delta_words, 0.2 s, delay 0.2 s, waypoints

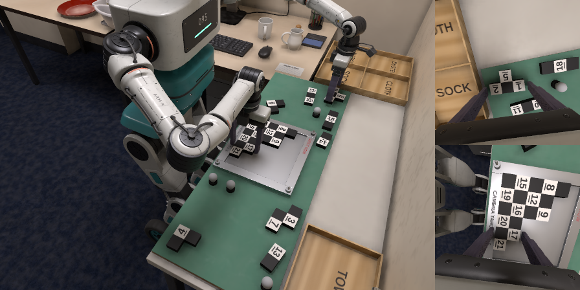R 88 748 721, 0 100 0, 89 0 -46, 78. L 457 742 1016, 0 100 0, -51 0 -86, 112. Base. Camera 788, 0 72 69, 100 1 0

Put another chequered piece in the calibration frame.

R right 2 up 35 near 18 cw 1 B500500500
